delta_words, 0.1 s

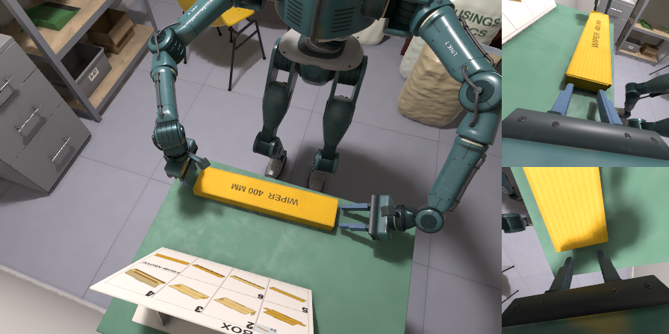R -218 833 447, 3 100 -1, -29 0 -96, 44. L 230 844 310, -83 51 22, 25 0 97, 44. Base. Camera 871, -3 87 49, 100 4 0

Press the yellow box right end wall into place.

R left 16 up 14 away 7 tipaway 0 L right 13 up 6 near 4 ccw 1 tipleft 1 B500500500
